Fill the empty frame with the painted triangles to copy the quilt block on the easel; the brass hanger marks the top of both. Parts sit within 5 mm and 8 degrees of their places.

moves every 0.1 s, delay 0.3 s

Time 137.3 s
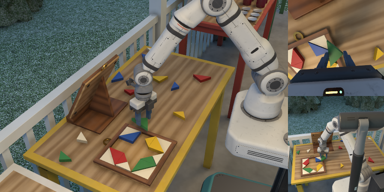C537 R499726503502600501574498567048e557595505

R491499454499514500500
R490498454499514501500
R491499458500513500500
R492501463500512500500
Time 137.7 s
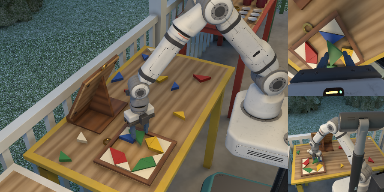C537 R495725482502600501587497549048e555598494

R494508474499509500500
R497514485499505500500
R499515494
R500510498
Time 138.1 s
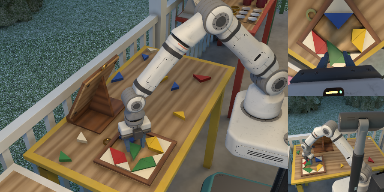C537 R491726465502600501595497532048e553602486

R501505500500500501500
hold
hold
hold
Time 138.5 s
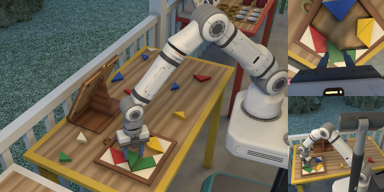C537 R490731462502600500596498529048e551605484

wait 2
R499500502
R499501502
R500502502
R500502500
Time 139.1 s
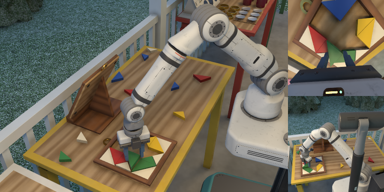C537 R490731463502600500596498529048e551605485

R500503500
R500503500
R500504500
R500504500
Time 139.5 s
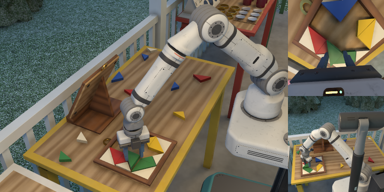C537 R490732463502600500596498529048e550605485

R500505500
R500504500
R500501499
R500500497
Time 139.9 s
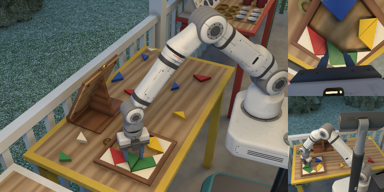C537 R490734463502600500596498529048e549607484

R500500497
R500500498
hold
hold
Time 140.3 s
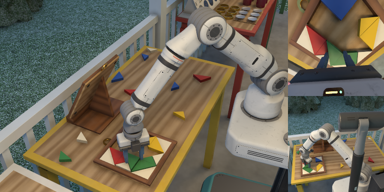C537 R490735462502600500596498529048e549607484

hold
hold
hold
R501500500500500500516
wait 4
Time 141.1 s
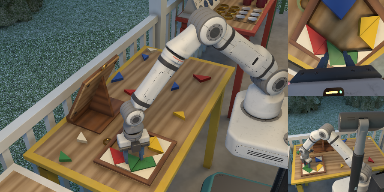C537 R490735462502600500596498529052e549607484

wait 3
R500497500
R500493500
R500489500
R501487500
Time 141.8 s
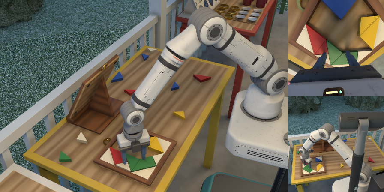C537 R490735462502600500596498529064e549607484

R501490499
hold
R500500500
hold
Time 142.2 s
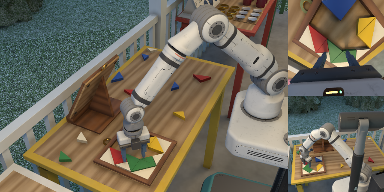C537 R490731462502600500596498529064e551605484

R500499501
R500496500
R500492501
R501489509500503500500
R503487520500507500500
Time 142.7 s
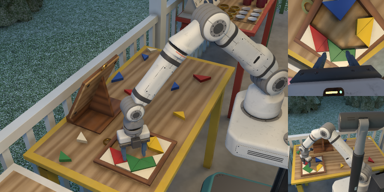C537 R490730462502600500596498529064e551604484

R506491532500512500500
R509496541500515500500
R510500545500517500500
R509500546500517500500
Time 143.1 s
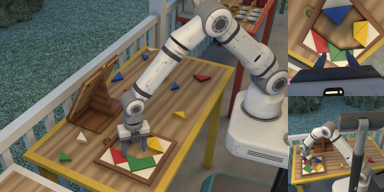C537 R491726466502600500597498524064e553601487

R509499545500517499500
R508498545500517500500
R508500547501517500500
R509502548501517500500
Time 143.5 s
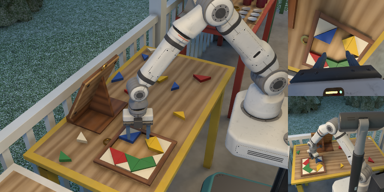C537 R496725487502600499600498497064e556596500

R510501546500517500500
R513499545500517500500
R513498545501517500500
R512498545501517500500
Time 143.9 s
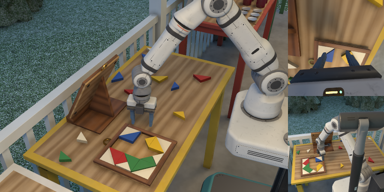C537 R499725507502600499596498472064e558593510

R512499545501517499500
R512499545500517499500
R509499545500517500500
R507499546501517500500
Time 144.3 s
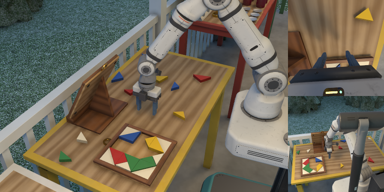C537 R505724526501600498585498448064e561591520

R508501546501517500500
R509502545500517500500
R509502545500517500500
R509502545501517500500
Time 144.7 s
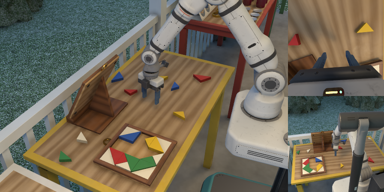C537 R509724546501600498569498428064e564592530

R509501545501517500500
R510500546501517500500
R509500547500517500500
R508499547500517500500
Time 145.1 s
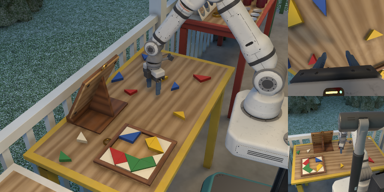C537 R512725563500600498551498414064e565593538

R508499548501517500500
R509500547501517499500
R510502545500516499500
R509507541500515500500
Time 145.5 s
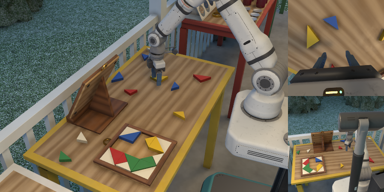C537 R516725586500600497524497403064e567597551

R506515526501510500500
R502521511501505500500
R500519501
R501513499
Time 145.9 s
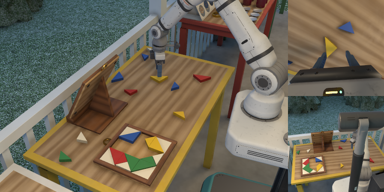C537 R520727604500600497501497400064e568603560

R501506499
hold
hold
hold
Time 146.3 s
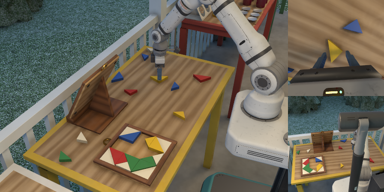C537 R521734605500600498498498400064e566606563

R500501500500500500503
R500504500500500500495
R500507500
R500509499500500500490
R500508500
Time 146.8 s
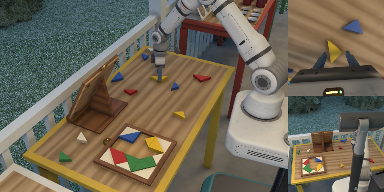C537 R520735605500600498498498400067e566607563

R500506500
hold
hold
R500500500500500500487
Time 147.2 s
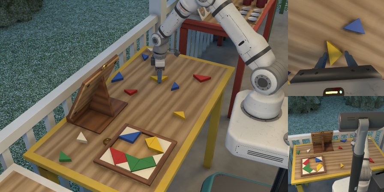C537 R520738605500600498498498400057e564609564

hold
hold
hold
hold
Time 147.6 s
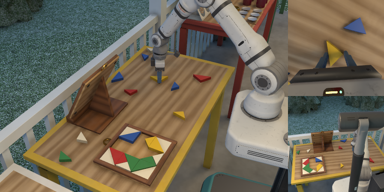C537 R520739605500600498498498400048e564609564

hold
R500496499
R500492499
R500485499
R499479499500499500500
R499475494500495500500
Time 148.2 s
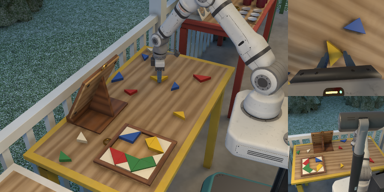C537 R520737605500600498498498400048e565608563

R499474487500491500500
R499483481500486500500
R499493479500483500500
R497499478500482500500
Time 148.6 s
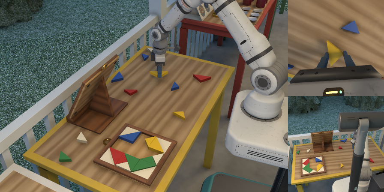C537 R520727602500600498505498400048e568601559

R497499477499482500500
R498498476499482500500
R498498475500481500500
R497500475500481500500
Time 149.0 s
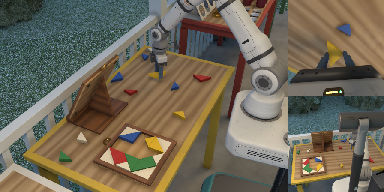C537 R519726592500600498531498405048e568598553

R496500476500482500500
R497501476499482500500
R497500475499482500500
R496500474500482500500
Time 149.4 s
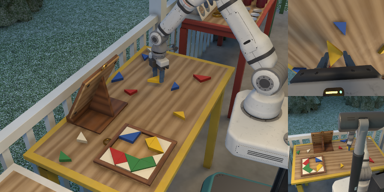C537 R518725583501600498554498416048e568596549

R496500475500482500500
R497500475500482500500
R497499475500482500500
R497499475500481500500
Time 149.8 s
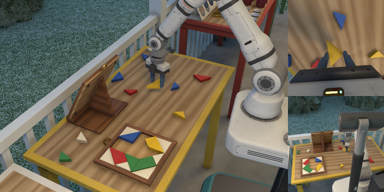C537 R517726571502600498577498436048e566594542

R497499476499482500500
R498499476499482500500
R499500476500482500500
R498500475500482500500
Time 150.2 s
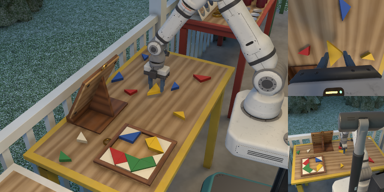C537 R515725562502600499590498457048e566592538

R497500475500482500500
R497500476500481500500
R498499476499481500500
R499499476499482500500
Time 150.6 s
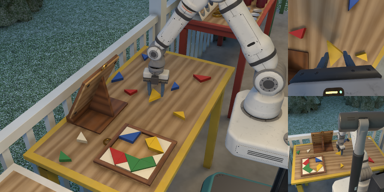C537 R514725550502600500599498486048e565591531

R500500475500482500500
R499501474500482500500
R497501474500482500500
R497501475499482500500
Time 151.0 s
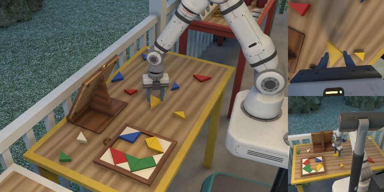C537 R514725540502600500599498515048e565590525

R498500475499482500500
R498498475500482500500
R497498475500482500500
R496499475500482500500
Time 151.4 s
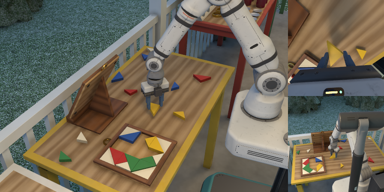C537 R512726529502600500591498541048e564590520

R496499476499481500500
R497499477499481500500
R498499478500482500500
R498499477500482500500
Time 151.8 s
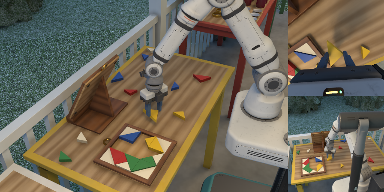C537 R510725518502600501576498565048e563590514

R498499476500482500500
R497500476500482500500
R496500476499482500500
R497500475499482500500
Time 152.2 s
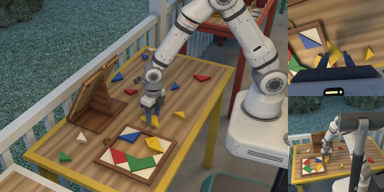C537 R509725509502600502556498583048e563590509

R498500475500482500500
R497500475500481501500
R496501474499481500500
R497501475499482500500
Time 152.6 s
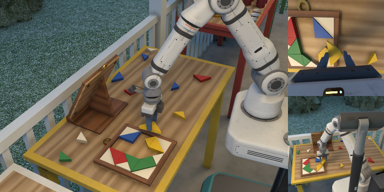C537 R508725498501600502531498595048e562591503

R498501476500482500500
R499500476500482500500
R498501476500482500500
R497502478500483500500
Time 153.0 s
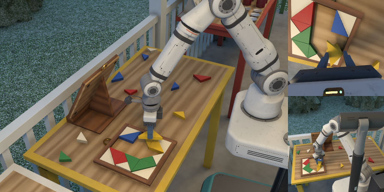C537 R506726487501600502503498600048e561592498

R497504480500485500500
R498508485499489500500
R499512490499493500500
R500511495500496501500
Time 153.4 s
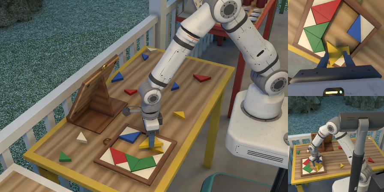C537 R504727477500600502478498597048e560594492

R501508499
R501504500500500500500
hold
hold
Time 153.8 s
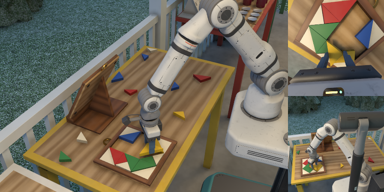C537 R504731475499600502471498596048e557596490

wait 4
R500501499
hold
R500502499
R500503500
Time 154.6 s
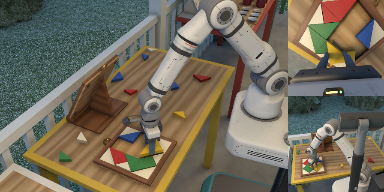C537 R504732475500600502471498596048e557597490

R500504500
R500505500
R500505500
R500504500
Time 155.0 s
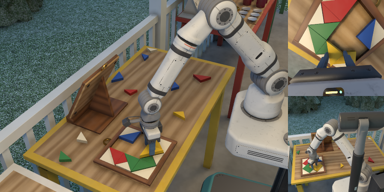C537 R504733474500600502471498596048e556598490

R501503500
hold
R501500499
R502499499
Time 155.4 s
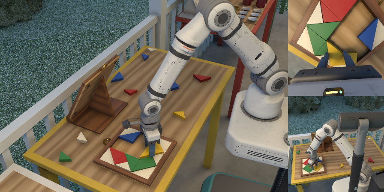C537 R504735474500600502471498596048e555599489

hold
hold
hold
hold
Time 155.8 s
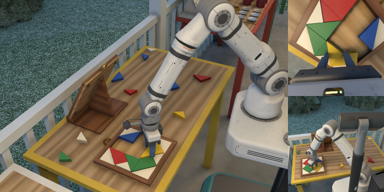C537 R505735474500600502471498596048e555598489

hold
hold
R500500500500500500516
hold
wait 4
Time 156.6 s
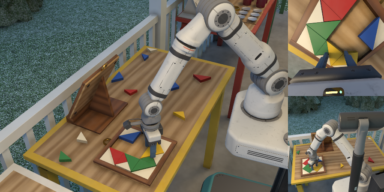C537 R505735474500600502471498596062e555599489

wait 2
R500497500
R500493500
R501488501
R501486501
R501491501
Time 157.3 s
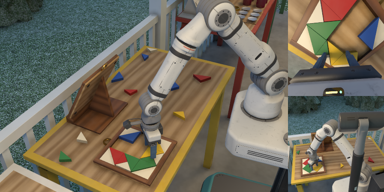C537 R505734474500600502471498596064e556598490

R500497500
hold
hold
R500496500
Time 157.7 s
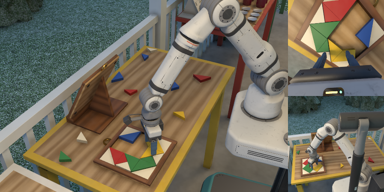C537 R505730474500600502471498596064e559596490

R501492501
R505490508500504500500
R509489516500508500503
R515492526500512500500
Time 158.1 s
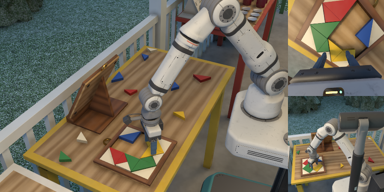C537 R505728474500600502471498596064e560595491

R521497534500516500496
R523499538500518500500
R523498539500518500492
R523499538501518500500
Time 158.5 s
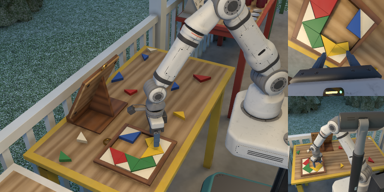C537 R510725483500600502485498599067e563591495

R523500537501518500500
R522501536500518499500
R522501537500518499496
R521501536501518500500
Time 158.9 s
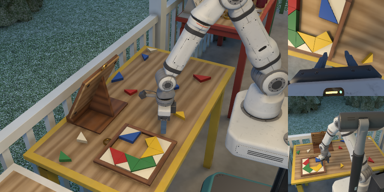C537 R522725501500600502515498599057e570585505

R521501535501517500500
R521499536500517500500
R522499537500518500497
R522501537501518500507
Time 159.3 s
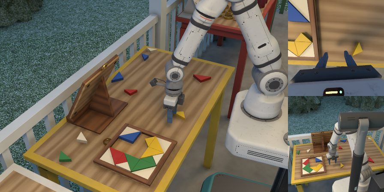C537 R532725517501600502541498591053e574583513

R520506535501517500500
R513515524500511499500
R506523511500505499500
R501520502501501500500
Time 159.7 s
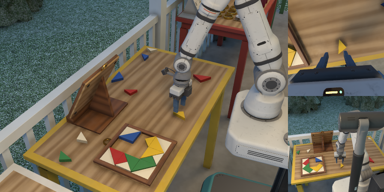C537 R541726532501600501564499577050e578582522

R501512500
R501504500
R500501500
hold
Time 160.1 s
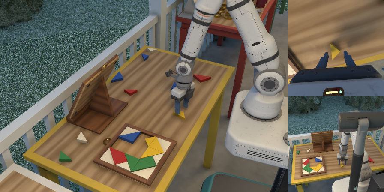C537 R543734535501600501567498574050e571586526

hold
R500500500
hold
R500500500500500500503
R500502500
R499504500500500500494
R499506500
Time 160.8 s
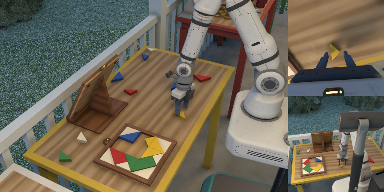C537 R543734535501600501567498574050e570586526

R500508499500500500489
R500508499
R500506500
hold
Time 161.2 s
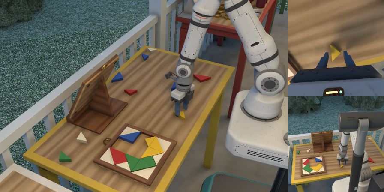C537 R543737535501600501567498574042e568588526

R500500500
R500500500500500500487
R500500500
hold
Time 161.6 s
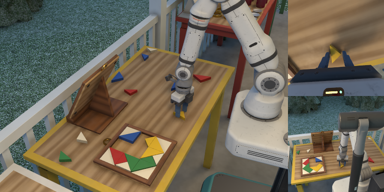C537 R543739535502600501567498574042e566589527

hold
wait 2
R500497500
R500493500
R501486500
